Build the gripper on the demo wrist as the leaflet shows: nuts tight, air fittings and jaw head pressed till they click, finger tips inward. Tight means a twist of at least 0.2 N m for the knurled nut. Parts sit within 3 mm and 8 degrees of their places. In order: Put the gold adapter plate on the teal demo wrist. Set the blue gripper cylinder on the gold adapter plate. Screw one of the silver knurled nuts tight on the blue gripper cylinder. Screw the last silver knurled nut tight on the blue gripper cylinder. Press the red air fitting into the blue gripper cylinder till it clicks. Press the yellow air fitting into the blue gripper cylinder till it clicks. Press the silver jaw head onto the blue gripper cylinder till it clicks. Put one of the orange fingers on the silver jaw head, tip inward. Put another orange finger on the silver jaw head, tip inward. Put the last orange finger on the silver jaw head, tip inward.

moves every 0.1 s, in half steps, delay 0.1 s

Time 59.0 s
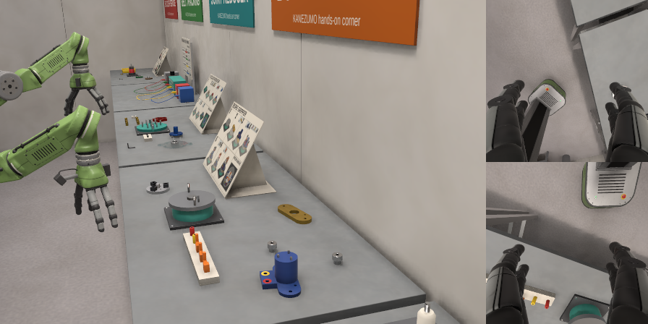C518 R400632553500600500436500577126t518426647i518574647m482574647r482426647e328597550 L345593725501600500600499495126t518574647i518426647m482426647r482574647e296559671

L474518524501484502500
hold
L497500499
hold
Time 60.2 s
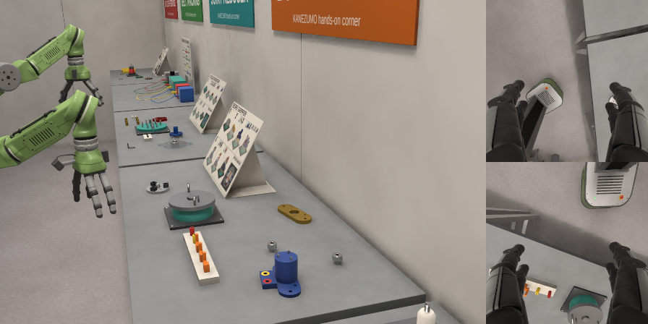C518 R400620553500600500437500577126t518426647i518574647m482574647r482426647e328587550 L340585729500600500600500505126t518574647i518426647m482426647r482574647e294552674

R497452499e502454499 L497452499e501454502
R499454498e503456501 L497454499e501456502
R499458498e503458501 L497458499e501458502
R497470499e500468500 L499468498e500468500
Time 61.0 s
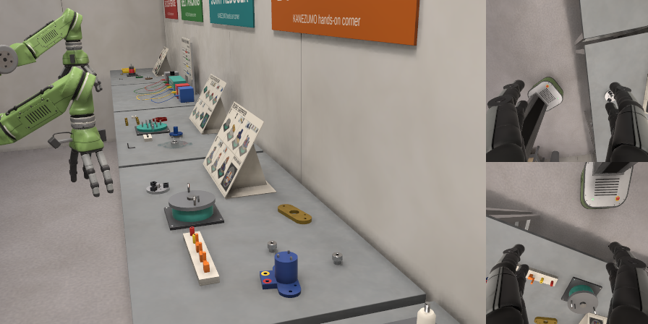C518 R400608553500600500437500577126t518426647i518574647m482574647r482426647e328573550 L341573729500600500600500505126t518574647i518426647m482426647r482574647e294537674

hold
hold
L496498497 B503497499
B507492498
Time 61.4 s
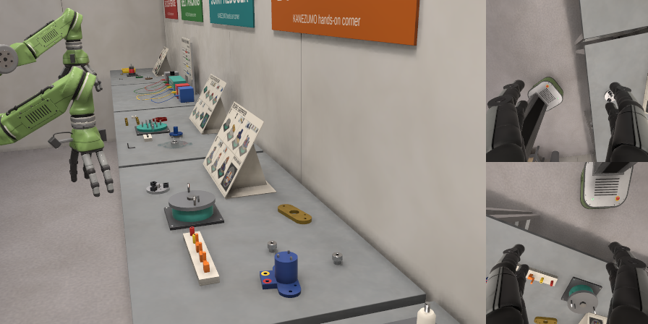C518 R400608553500600500437500577126t518426647i518574647m482574647r482426647e328573550 L341572729500600500600500505126t518574647i518426647m482426647r482574647e294537674

B513486497
B519480495
B526474493
B531469492
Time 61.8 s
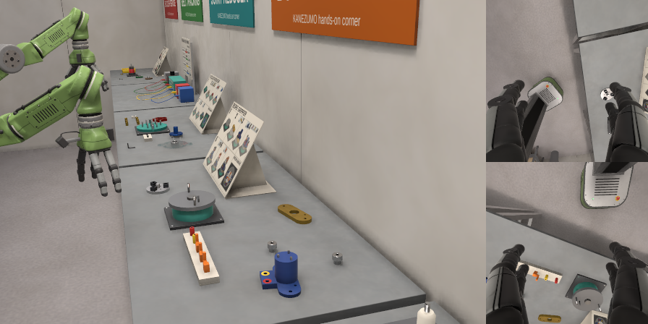C518 R407607550500600500437500578126t518426647i518574647m482574647r482426647e335573549 L350572727501600500600499504126t518574647i518426647m482426647r482574647e302537673

L505500497500500500500 B535464491
B539459490
B543455489
B546452488
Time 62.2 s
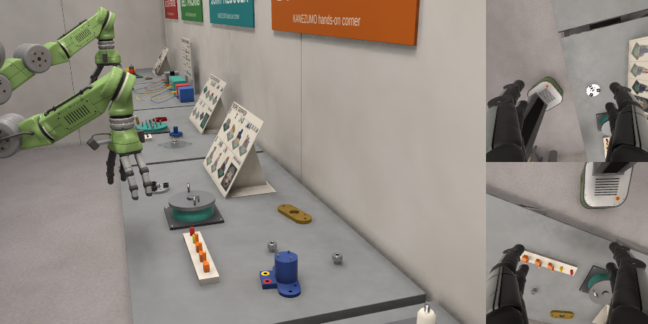C518 R429608544500600500440500580126t518426647i518574647m482574647r482426647e354573545 L377572723501600500600499501126t518574647i518426647m482426647r482574647e324537670

B548450487
B550448486
B551447486
L498498496 B552446486
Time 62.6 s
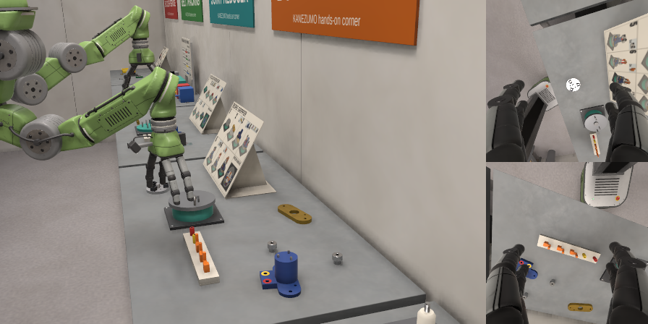C518 R457608534500600500443500582126t518426647i518574647m482574647r482426647e381573538 L411572715501600500600499497126t518574647i518426647m482426647r482574647e356537664

B551446487
B550448487
B548450487
B546452488
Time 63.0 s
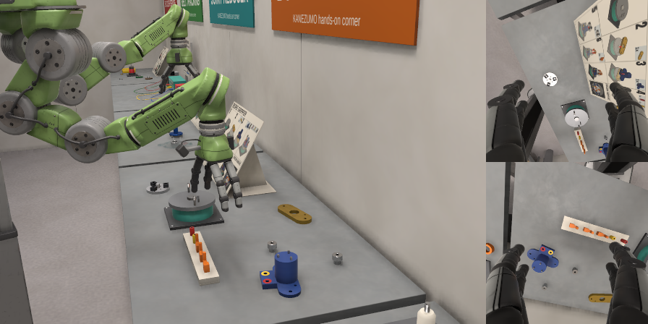C518 R486608523500600500446500584126t518426647i518574647m482574647r482426647e410573530 L447572705500600500600500494126t518574647i518426647m482426647r482574647e390537656

B543455489
B539460490
B534464491
B529469492
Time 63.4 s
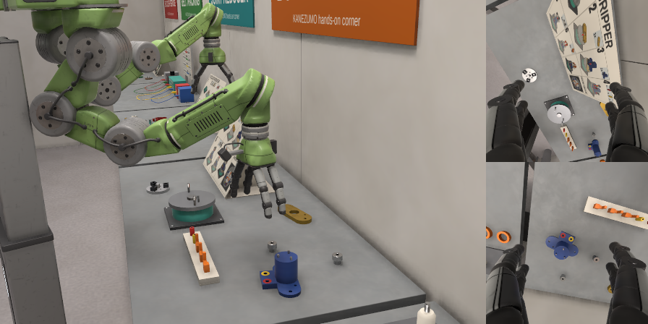C518 R509608513500600500448500586126t518426647i518574647m482574647r482426647e434573522 L476572696500600500600500490126t518574647i518426647m482426647r482574647e418537649

B525474493
B519481495
B513487497
B507493498
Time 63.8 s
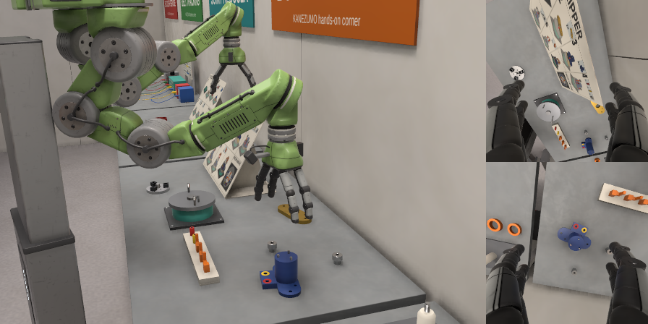C518 R521608507500600500450499587126t518426647i518574647m482574647r482426647e448573517 L492572691500600500599500489126t518574647i518426647m482426647r482574647e435537644

hold
hold
hold
hold
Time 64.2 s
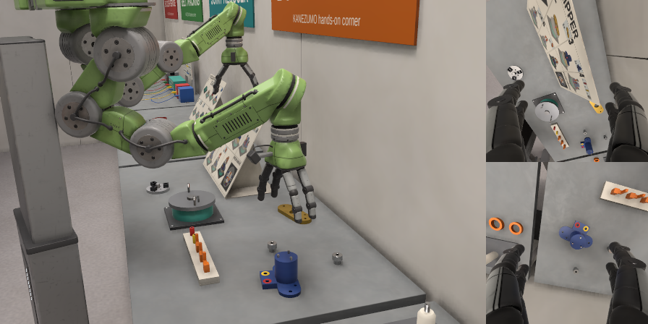C518 R522608507500600500450500587126t518426647i518574647m482574647r482426647e451573516 L493572690501600500599499488126t518574647i518426647m482426647r482574647e437537643

hold
hold
hold
hold
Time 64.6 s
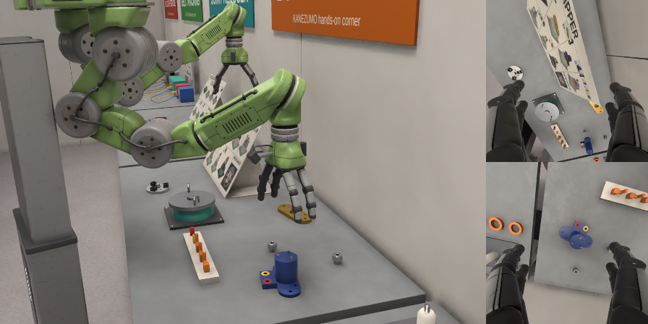C518 R522608507500600500450500587126t518426647i518574647m482574647r482426647e451573516 L493572690500600500599500488126t518574647i518426647m482426647r482574647e438537644

hold
hold
R500506524500490500500t500503500i500498500m500498500r500502500
R506516550500480500500t500508500i500492500m500492500r500508500
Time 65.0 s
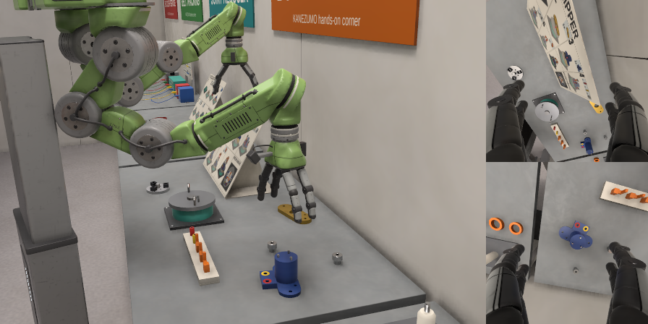C518 R522608507500600500450500587126t518426647i518574647m482574647r482426647e451573516 L493572690501600500599499488126t518574647i518426647m482426647r482574647e438537643

R510522566500474500500t500512500i500488500m500488500r500512500
R509522571500472500500t500510500i500489500m500489500r500511500
R509522571502472499500t500508500i500489500m500489500r500511500
R508522572502472499500t500506500i500489500m500489500r500511500
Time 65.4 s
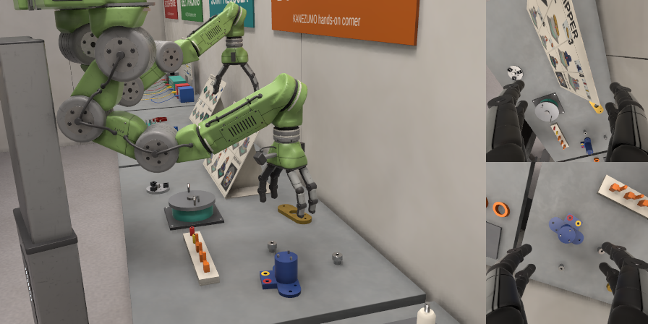C518 R524612521500600499434500575106t518439647i518561647m482561647r482439647e452576518 L493572690500600500599500488126t518574647i518426647m482426647r482574647e438537644

R509522569502472499500t500505500i500489500m500489500r500511500e514512511
R508520567502472499500t500505500i500489500m500489500r500511500e514504511
R509520569502472499500t500507500i500491500m500491500r500509500e513502514
R510522568501472497500t500508500i500496500m500496500r500504500e517504516
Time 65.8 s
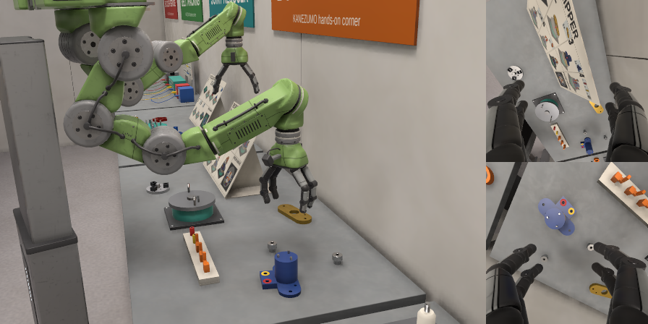C518 R526617535499600500421500561086t518446647i518548647m482548647r482452647e454578520 L493572690501600500599499488126t518574647i518426647m482426647r482574647e438537643

R510524568502472499500t500509500i500497500m500497500r500503500
R509524569502472499500t500500499i500495500m500495500r500505500
R509520569502472499500t500511499i500476496m500476496r500524496
R508520567502472499500t500501500i500499500m500499500r500501500
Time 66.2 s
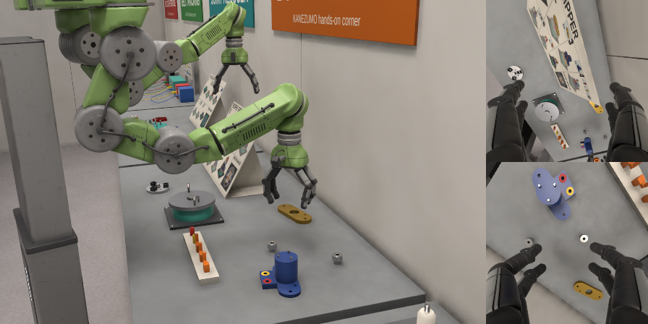C518 R528622550500600500410500543073t518453647i518542647m482542647r482458647e458579524 L493572690501600500599499488126t518574647i518426647m482426647r482574647e438537643

R510520568502472499500t500505500i500499500m500499500r500501500
R513520569502472499500t500498500i500512501m500512501r500488501
R513520569501472497500
R511520570501472497500t500499500
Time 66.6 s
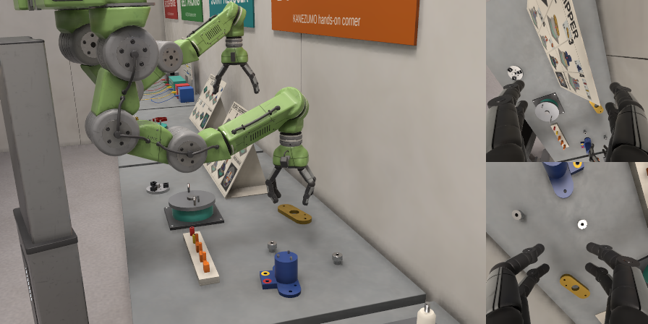C518 R531627565499600500403500524066t518457647i518540647m482540647r482460647e463581530 L493572690501600500599499488126t518574647i518426647m482426647r482574647e438537643

R508520572502472499500
R508518572502472499500
R508518572502470499500
R509520571504470498500
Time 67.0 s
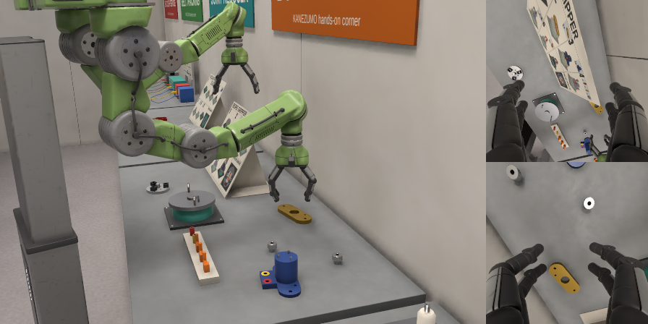C518 R533631580500600499400500504070t518457646i518543647m482543647r482457647e469581537 L493572691501600500599499488126t518574647i518426647m482426647r482574647e437537643

R511520570504472498500
R516520570502472499500
R518520569502472499500
R517522567502472499500
